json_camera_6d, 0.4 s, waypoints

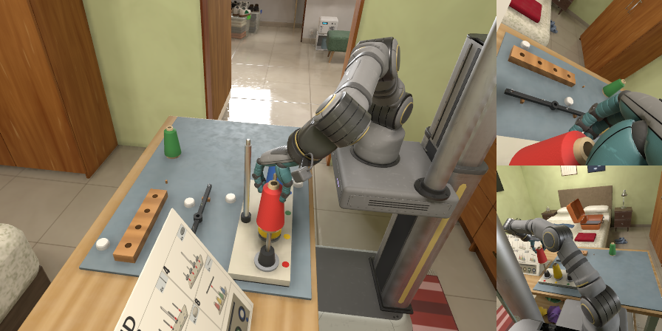R 45 50 633, -2 82 58, -74 -40 54, 35, tips 11 14 104, 18 61 106, 3 62 106. Base. Camera 662, 3 -81 -59
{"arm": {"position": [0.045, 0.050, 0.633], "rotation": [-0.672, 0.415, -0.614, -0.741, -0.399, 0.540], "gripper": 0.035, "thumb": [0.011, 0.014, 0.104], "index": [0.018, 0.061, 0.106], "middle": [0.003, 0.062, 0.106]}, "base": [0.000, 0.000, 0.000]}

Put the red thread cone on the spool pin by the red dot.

{"arm": {"position": [0.043, 0.099, 0.669], "rotation": [-0.672, 0.414, -0.614, -0.740, -0.399, 0.541], "gripper": 0.020, "thumb": [0.013, 0.032, 0.101], "index": [0.018, 0.050, 0.103], "middle": [0.004, 0.055, 0.104]}, "base": [0.000, 0.000, 0.000]}
